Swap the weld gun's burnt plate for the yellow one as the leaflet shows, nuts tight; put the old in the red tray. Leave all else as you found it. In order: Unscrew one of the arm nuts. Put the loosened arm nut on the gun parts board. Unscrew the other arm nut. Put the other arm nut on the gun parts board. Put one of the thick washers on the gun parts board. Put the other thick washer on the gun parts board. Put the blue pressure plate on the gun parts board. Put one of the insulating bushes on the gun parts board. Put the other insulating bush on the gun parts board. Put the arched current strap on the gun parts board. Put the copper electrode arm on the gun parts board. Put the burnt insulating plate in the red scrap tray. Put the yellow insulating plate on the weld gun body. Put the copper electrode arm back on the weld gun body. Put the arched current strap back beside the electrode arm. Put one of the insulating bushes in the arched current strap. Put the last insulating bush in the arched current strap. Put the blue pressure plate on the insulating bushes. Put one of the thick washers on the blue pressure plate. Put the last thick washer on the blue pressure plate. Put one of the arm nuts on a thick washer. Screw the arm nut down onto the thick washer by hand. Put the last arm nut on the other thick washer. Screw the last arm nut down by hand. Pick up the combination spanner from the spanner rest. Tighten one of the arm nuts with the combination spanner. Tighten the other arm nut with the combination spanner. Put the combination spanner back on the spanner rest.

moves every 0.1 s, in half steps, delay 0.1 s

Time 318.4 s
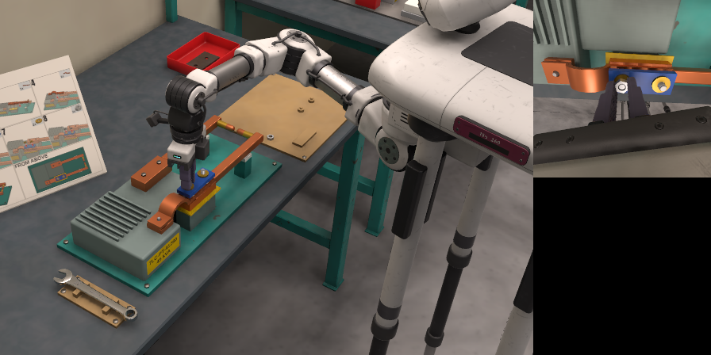C539 R470767565500600500538500593016e525720635

R499500502500624500500
R499500502500624500500
R499500502500622500500
R499498502500622500500
R499498502500624500500
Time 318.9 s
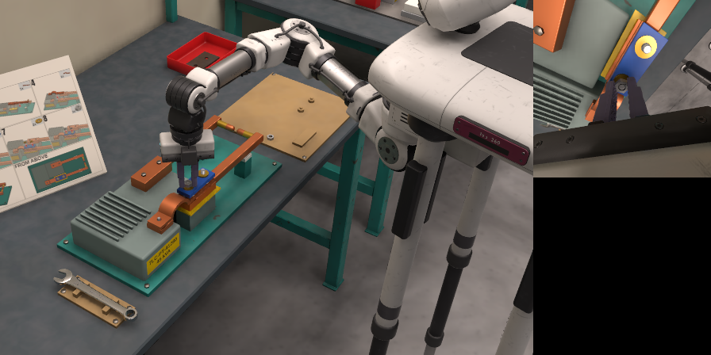C539 R469767565500600500600500509016e527713635

R500498502500624498500
R500498502500622498500
R500498502500622500500e507472494
R500498502500622500500e500498498
R500498502500622498500e500502500
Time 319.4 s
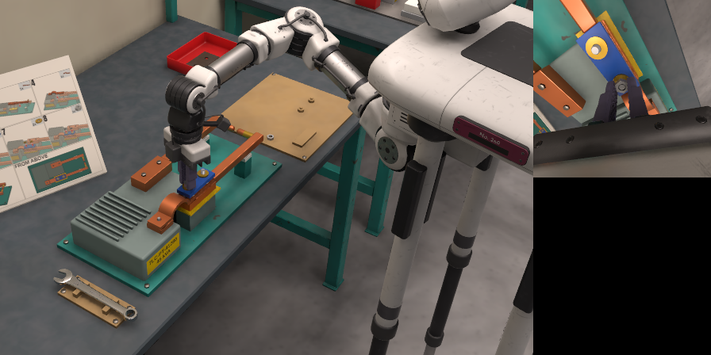C539 R469767565500600500554500416016e529705634

R500498502500622498500e500500500
R500498500500622498500e498502500
R500498500500622500500
R500498500500624498500e498506500
R500498500500624498500e498506500
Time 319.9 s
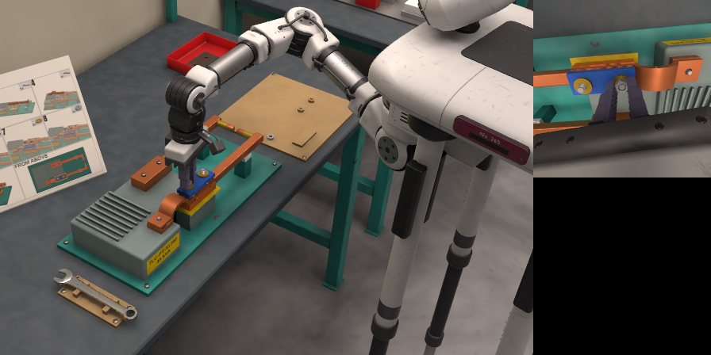C539 R469767566500600500451500413016e529705634

R500498500500614498510
R500498500500574500508
R500498500500530500500
hold
R500500500500492500500
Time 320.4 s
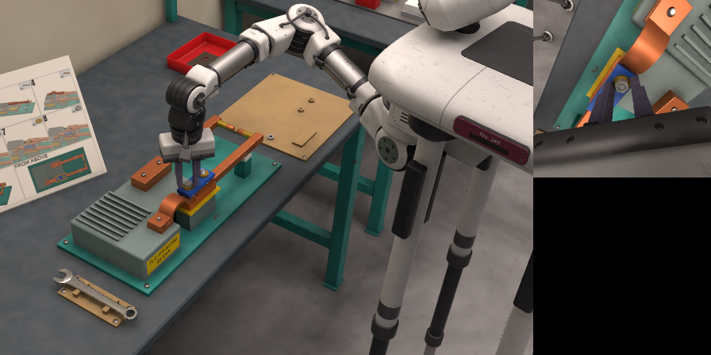C539 R469767566500600500404500472026e529704633

R500500500500450500500
R500500500500406500500
R500502500500382500500
R500502500500378500500
R500500500500378502500
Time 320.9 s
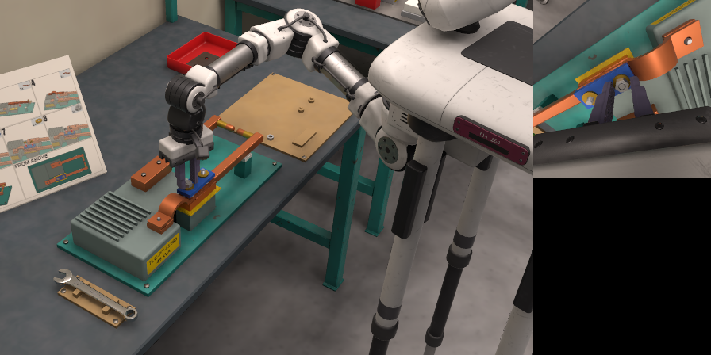C539 R469767566500600499432500426024e528708634

R500500500500378502500
R502500500500378502500
R500500500500378500500e493534504
R500502500500378500500
R500502500500376500500
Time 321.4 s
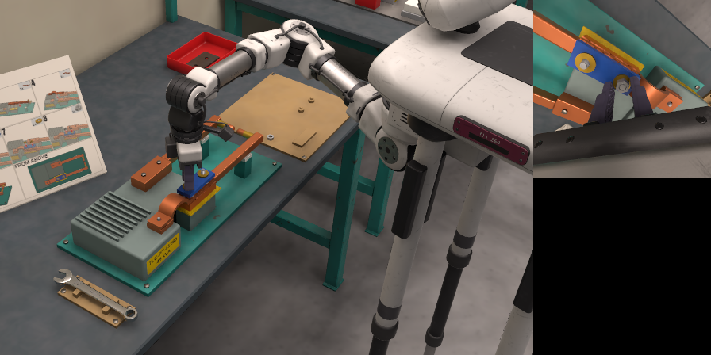C539 R469767566500600500534500406024e527715636

R500500500500376502500
R500500500500378502500
R500500500500378500500
R500500500500378500500
R500500500500378500500e498504499
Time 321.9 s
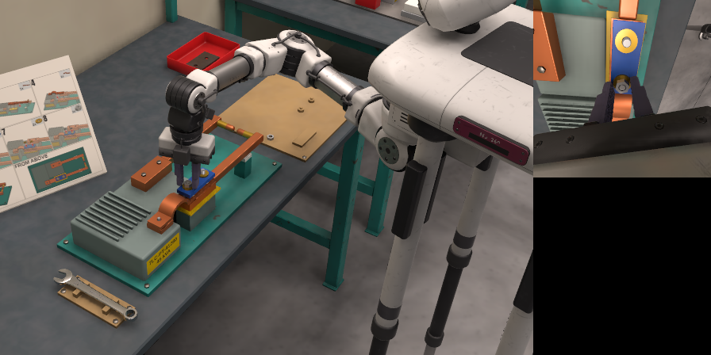C539 R469767566500600500599500487024e525722636

R500500500500378502500e502488500
R500500500500378502500
R502500500500378500500
R500502500500378500500
R500500500500378500500e502490500
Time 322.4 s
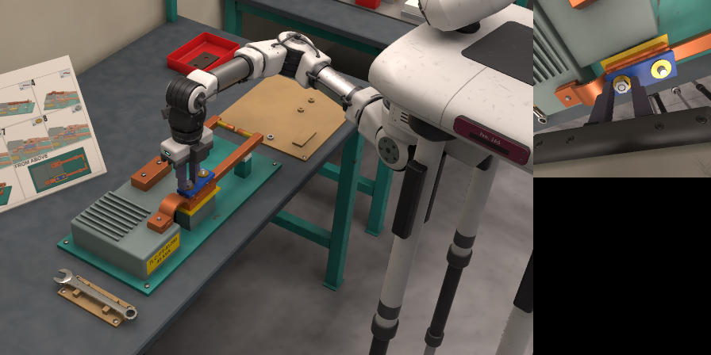C539 R470767566500600500558500582024e525723636

R500500500500376500500e501482498
R500498500500376500500
R500500500500378500500
R500500500500386500476
R500500500500426502500
